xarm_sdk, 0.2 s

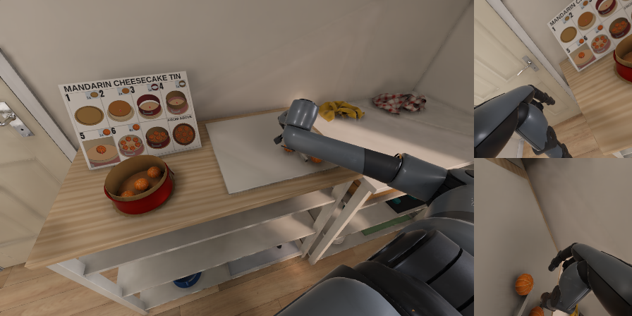R 549 -504 95, 3 -53 -85, 99 -12 11, 27, tips 17 17 123, 26 76 125, 6 44 75, -13 40 67. L 563 380 153, 0 0 -100, -100 0 0, 66, tips 17 11 123, 28 -100 125, 6 -44 75, -13 -40 67. Base. Head -28 43. Camera 124 -39 516, 65 -34 -68, -47 -88 0
right.set_servo_cartesian([549.1, -503.8, 94.5, 172.7, 31.1, 79.1])
right.set_gripper_position(235)
right.move_thumb(16.7, 16.8, 123.2)
right.move_index(26.1, 75.7, 125.1)
right.move_middle(5.6, 44.0, 74.6)
right.move_ring(-13.1, 40.4, 66.6)
left.set_servo_cartesian([562.6, 380.5, 153.4, -179.9, 0.1, -90.0])
left.set_gripper_position(586)
left.move_thumb(17.3, 10.9, 122.6)
left.move_index(28.4, -99.8, 125.5)
left.move_middle(5.6, -43.9, 75.2)
left.move_ring(-13.1, -40.4, 66.7)
base.move(0.0, 0.0, 0.0)
head.move(-28.0, 42.9)

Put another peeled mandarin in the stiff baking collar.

right.set_servo_cartesian([549.0, -504.9, 91.4, 172.4, 31.2, 79.0])
right.move_thumb(16.8, 16.8, 123.3)
right.move_index(26.1, 75.7, 125.0)
right.move_middle(5.6, 44.0, 74.7)
right.move_ring(-13.3, 40.5, 66.1)
left.set_servo_cartesian([562.3, 380.9, 153.4, -179.9, 0.1, -90.0])
left.set_gripper_position(591)
left.move_thumb(17.6, 10.5, 122.7)
left.move_index(29.2, -103.5, 124.1)
left.move_middle(5.6, -43.5, 75.4)
left.move_ring(-12.9, -40.4, 66.6)
head.move(-27.9, 43.0)
